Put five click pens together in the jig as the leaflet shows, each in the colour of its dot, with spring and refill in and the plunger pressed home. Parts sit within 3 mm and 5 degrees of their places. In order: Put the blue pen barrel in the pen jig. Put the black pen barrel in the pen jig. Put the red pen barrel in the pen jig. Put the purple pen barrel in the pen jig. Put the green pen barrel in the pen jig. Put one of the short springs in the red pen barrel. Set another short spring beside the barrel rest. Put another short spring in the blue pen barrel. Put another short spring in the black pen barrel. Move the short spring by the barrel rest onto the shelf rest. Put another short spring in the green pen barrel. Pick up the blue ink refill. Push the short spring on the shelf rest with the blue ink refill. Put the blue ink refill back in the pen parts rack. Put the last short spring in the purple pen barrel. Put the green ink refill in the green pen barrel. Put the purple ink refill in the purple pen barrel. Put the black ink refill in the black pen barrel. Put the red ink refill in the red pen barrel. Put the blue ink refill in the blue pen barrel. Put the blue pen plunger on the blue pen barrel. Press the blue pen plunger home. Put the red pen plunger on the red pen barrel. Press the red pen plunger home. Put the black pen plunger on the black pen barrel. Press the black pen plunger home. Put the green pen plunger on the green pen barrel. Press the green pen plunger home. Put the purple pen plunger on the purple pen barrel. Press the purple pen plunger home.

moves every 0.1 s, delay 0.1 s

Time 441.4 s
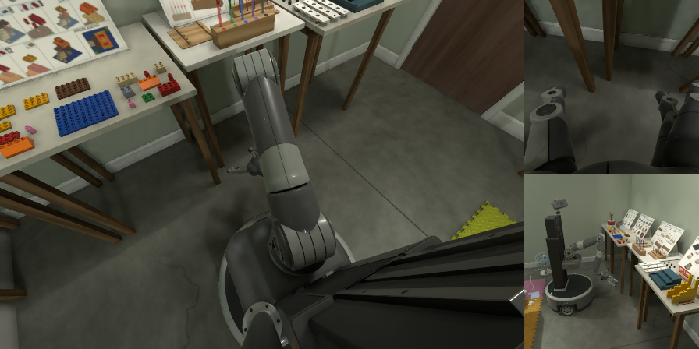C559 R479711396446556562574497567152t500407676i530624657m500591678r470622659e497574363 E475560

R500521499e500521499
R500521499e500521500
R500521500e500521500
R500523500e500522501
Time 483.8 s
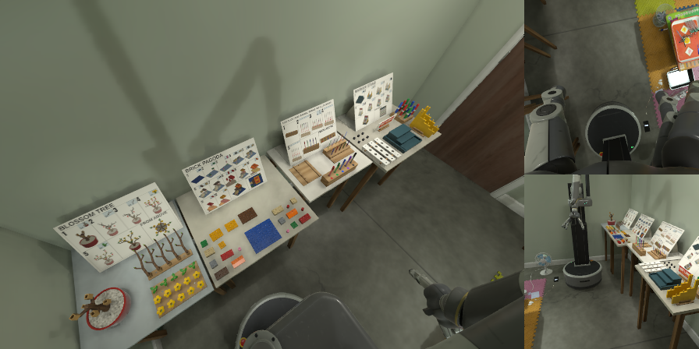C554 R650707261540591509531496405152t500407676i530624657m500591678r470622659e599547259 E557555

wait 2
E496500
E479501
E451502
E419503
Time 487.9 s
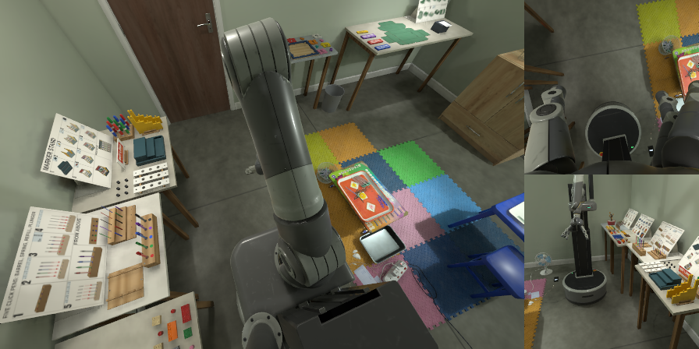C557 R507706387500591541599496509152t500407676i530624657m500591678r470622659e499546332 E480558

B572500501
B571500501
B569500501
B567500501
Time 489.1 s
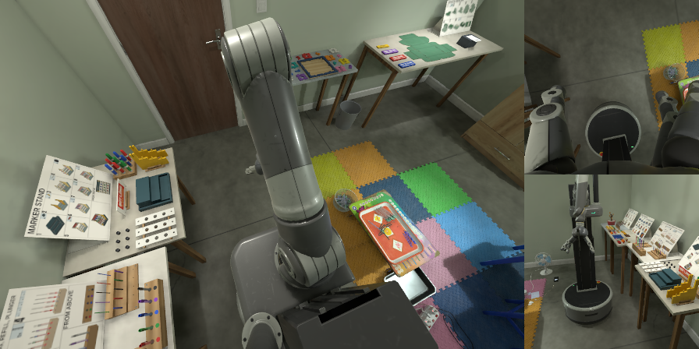C558 R507706387500591541599496509152t500407676i530624657m500591678r470622659e499546334 E480558

B526500501
B521500500
B515500500
B508500500
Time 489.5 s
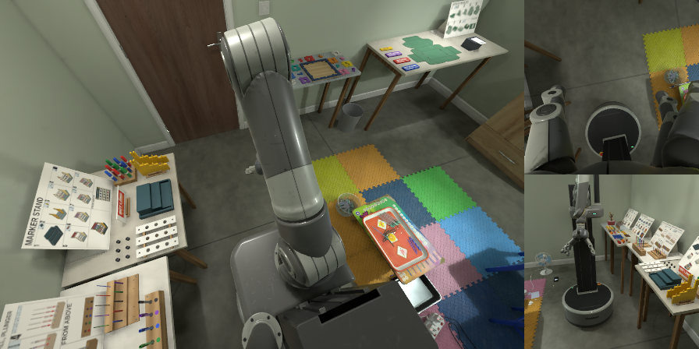C558 R507706387500591541599496509152t500407676i530624657m500591678r470622659e498546335 E480558

B502500501
B500500505
B501500513
B501500521
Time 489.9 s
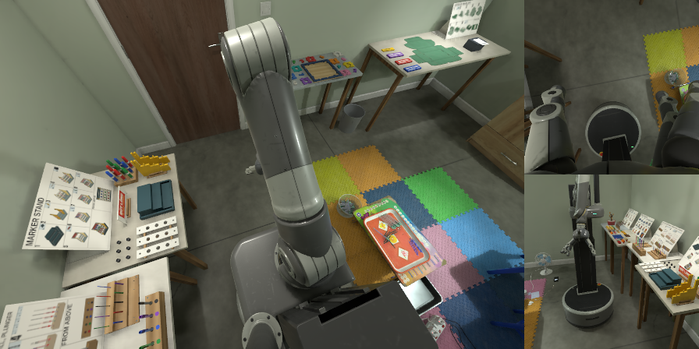C557 R506706387500591541600496509152t500407676i530624657m500591678r470622659e498546337 E480558

B502500528
B502500534
B503500541
R499500500 B503500548
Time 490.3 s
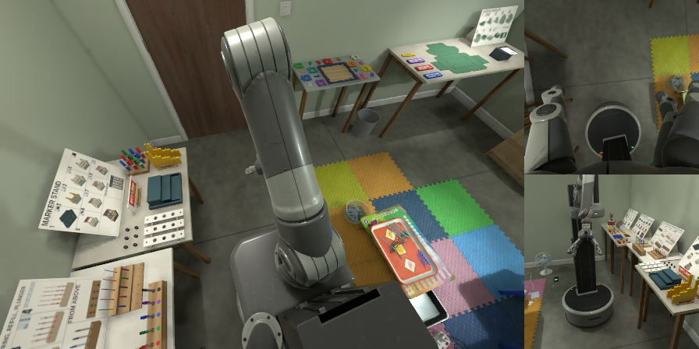C558 R507706387500591541599496509152t500407676i530624657m500591678r470622659e499546337 E480558

B504500553
B504500558
B505500564
B505500569
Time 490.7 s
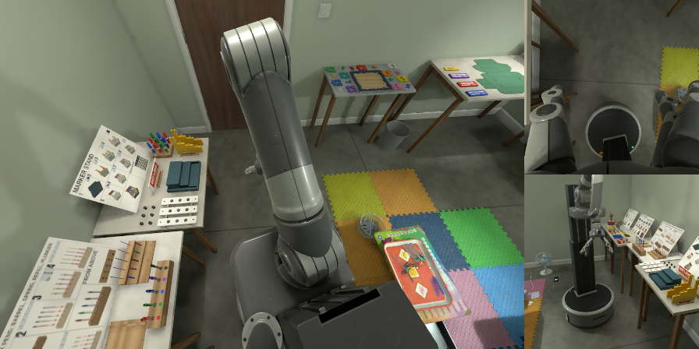C558 R506706387500591541599496509152t500407676i530624657m500591678r470622659e500546337 E480558

R499500500 B505500573
B505500575
B506500578
B506500581
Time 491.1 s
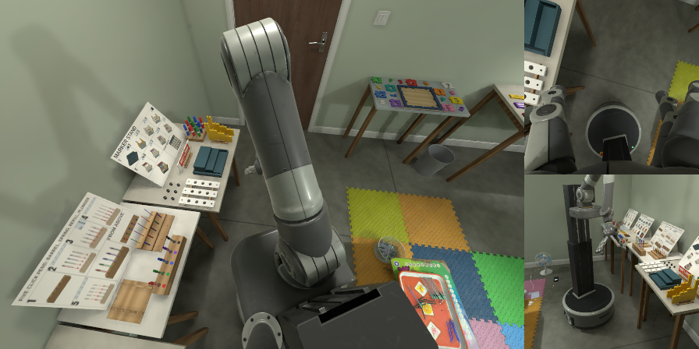C558 R506706387500591541599496509152t500407676i530624657m500591678r470622659e500546337 E480558

B506500583
B506500584
B506500584
B506500583
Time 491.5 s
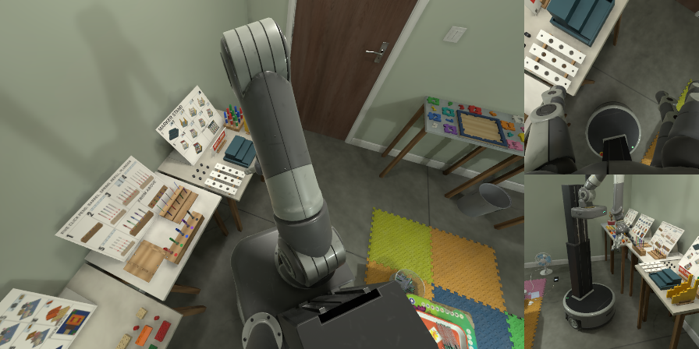C558 R506706387500591541599496509152t500407676i530624657m500591678r470622659e500546337 E480558

B506500582
B506500580
B506500578
B506500575
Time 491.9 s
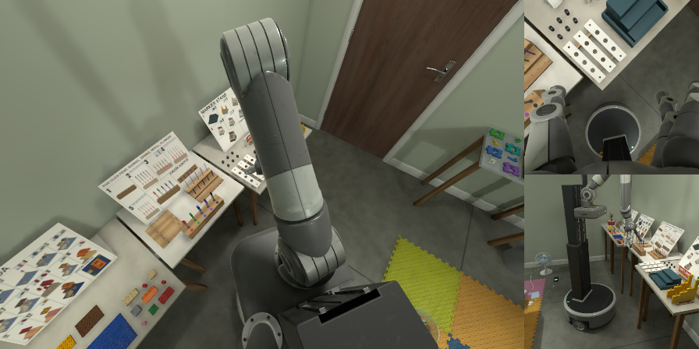C558 R506706387500591541599496509152t500407676i530624657m500591678r470622659e500546337 E480558

B505500571
B505500567
B505500562
B504500556
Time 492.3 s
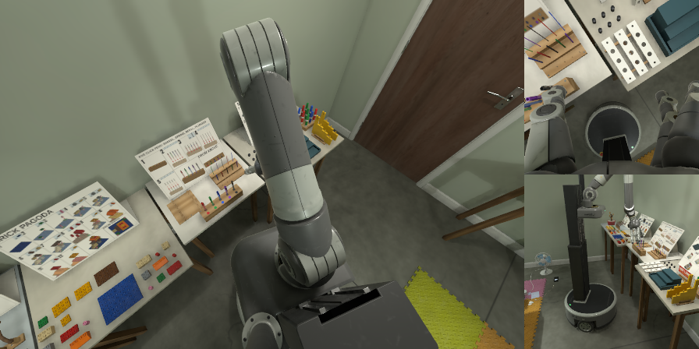C557 R506706387500591541599496509152t500407676i530624657m500591678r470622659e499546337 E480558

B503500550
B503500544
R501500500 B503500537
B503500530
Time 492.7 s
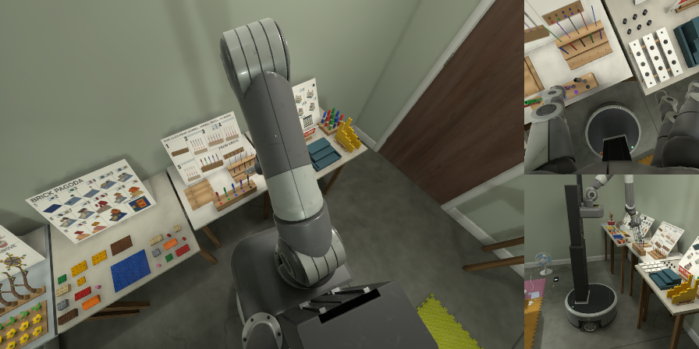C557 R506706387500591541599496509152t500407676i530624657m500591678r470622659e499546336 E480558

B502500524
R501499500 B501500517
B501500508
R501500500
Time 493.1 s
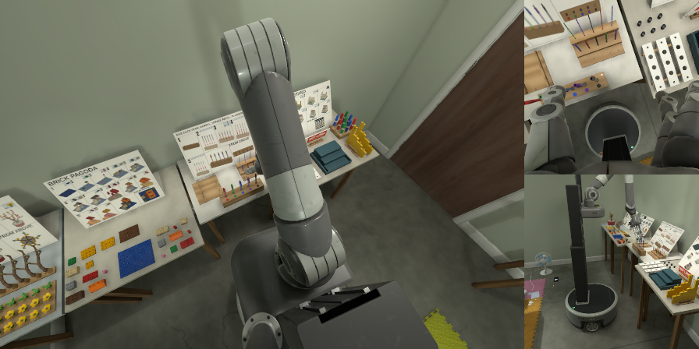C557 R506705387500591541599496509152t500407676i530624657m500591678r470622659e498546336 E480558

hold
hold
hold
hold
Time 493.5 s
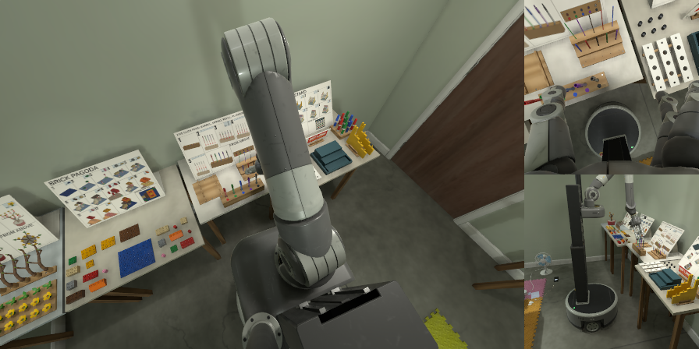C558 R507706387500591541599496509152t500407676i530624657m500591678r470622659e498546336 E480558

hold
hold
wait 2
R513501507501499500500
R526502515503497501500
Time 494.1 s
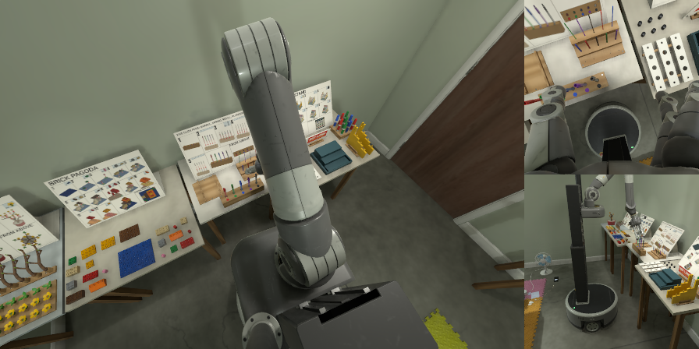C557 R507706387500591542599496510152t500407676i530624657m500591678r470622659e498546336 E480558

R534503522503496501500
R538504525504496501500
R538506526504495501500e536511520
R538506526504495501500e535513518
